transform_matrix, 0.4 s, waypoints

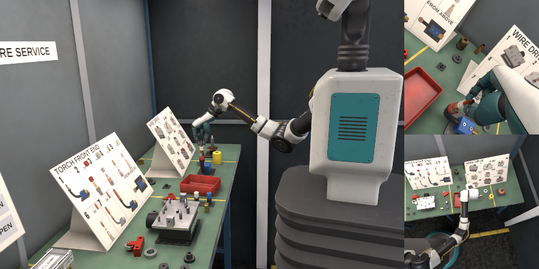R 549 -430 183, 0 0 -100, 97 23 0, 0, tips 13 37 124, 17 58 126, 7 44 67, -10 40 58, -21 40 53. Base. Camera 40 829 600, 36 -89 -27, -93 -36 -4
matrix: -0.232 0.973 -0.002 0.549 0.973 0.232 0.003 -0.430 0.003 -0.001 -1.000 0.183; gripper: 0.000; thumb: 0.013 0.037 0.124; index: 0.017 0.058 0.126; middle: 0.007 0.044 0.067; ring: -0.010 0.040 0.058; little: -0.021 0.040 0.053
base: 0.000 0.000 0.000

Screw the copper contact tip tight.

matrix: 0.618 0.786 -0.002 0.549 0.786 -0.618 -0.002 -0.429 -0.002 0.000 -1.000 0.183; thumb: 0.018 0.049 0.120; index: 0.019 0.042 0.120; middle: 0.007 0.044 0.063; ring: -0.010 0.042 0.056; little: -0.021 0.041 0.052
